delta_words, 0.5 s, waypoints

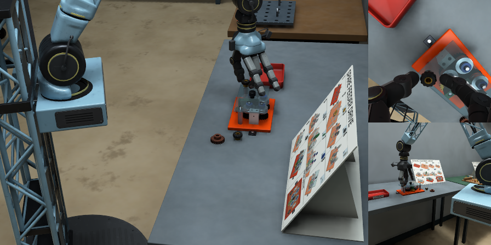R 168 855 1745, 0 100 -1, 51 -1 -86, 36, tips 0 -31 175, 30 121 160, 0 28 178, -30 123 159. Camera 949, -2 50 86, 100 5 0

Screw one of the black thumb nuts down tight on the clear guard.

R right 0 ccw 54 close 1t500500500i500502497m500500500r500503498
